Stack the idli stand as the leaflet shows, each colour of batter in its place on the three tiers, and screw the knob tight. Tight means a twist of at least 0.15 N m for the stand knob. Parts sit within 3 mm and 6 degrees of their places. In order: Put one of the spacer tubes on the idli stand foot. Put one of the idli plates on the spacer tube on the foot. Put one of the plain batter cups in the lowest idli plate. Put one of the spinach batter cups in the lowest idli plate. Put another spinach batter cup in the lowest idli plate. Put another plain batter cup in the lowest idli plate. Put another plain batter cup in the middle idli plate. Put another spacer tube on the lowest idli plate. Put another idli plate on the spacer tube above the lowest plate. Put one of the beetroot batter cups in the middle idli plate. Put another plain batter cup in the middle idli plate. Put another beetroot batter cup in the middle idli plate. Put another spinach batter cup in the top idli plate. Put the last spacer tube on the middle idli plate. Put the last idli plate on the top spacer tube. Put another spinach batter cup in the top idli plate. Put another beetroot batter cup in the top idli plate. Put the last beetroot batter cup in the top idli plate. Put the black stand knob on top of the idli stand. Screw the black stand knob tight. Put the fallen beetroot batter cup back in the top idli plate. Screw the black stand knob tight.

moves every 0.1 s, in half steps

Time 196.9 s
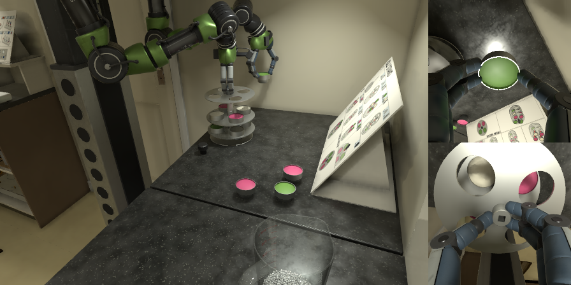C529 R507577487499600496484496401012t500485644i512516646m488513646e423540451 L542576525504600492593499536045t500532645i512470646m488470646e443542548

R498506498t500517493i500486494m500483492
hold
hold
hold
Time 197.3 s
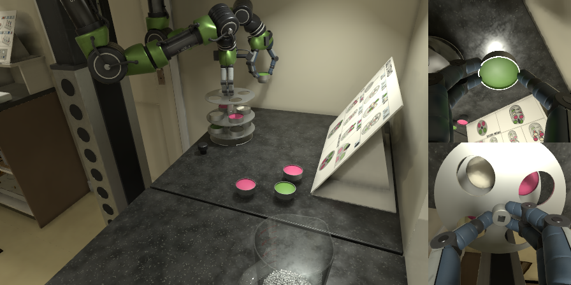C529 R507578487499600496484496401012t500485644i512515645m488513646e423540451 L542576525504600492593499536045t500532645i512470646m488470646e443542548

R496502501
R494504501502500500500
R496508499
R496508499
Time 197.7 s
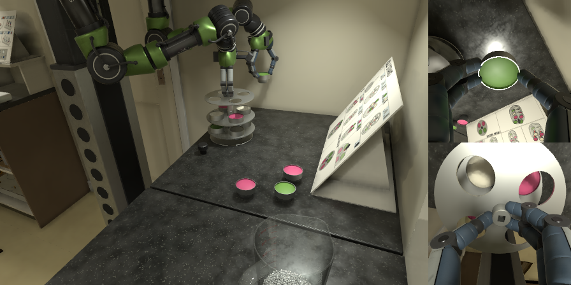C529 R507579487499600497484497401012t500485644i512515645m488513646e422540451 L542576525504600492593499536045t500532645i512470646m488470646e443542548

R498508498
R498508500
R498508500
R496508501
